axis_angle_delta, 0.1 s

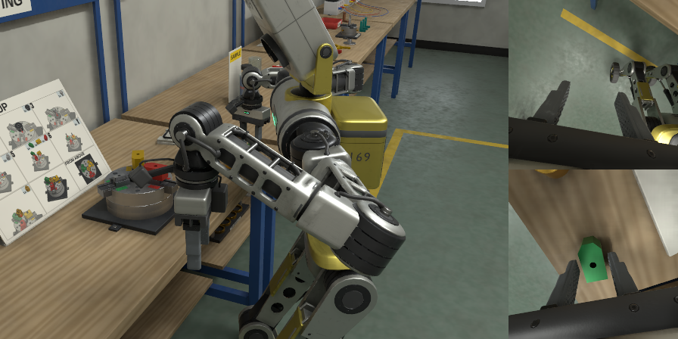R 146 -464 38, 0 0 -100, 83 -56 0, 40. L 260 420 222, 0 0 -100, -13 -99 0, 62. Base. Camera 210 1190 725, -4 -90 -43, -100 4 2

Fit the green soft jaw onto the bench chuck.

right position: 0.0 0.0 -1.3; rotation: -0.31 -0.93 -0.19 0.1
left position: 0.0 0.0 0.0
base: 0.0 0.0 0.0
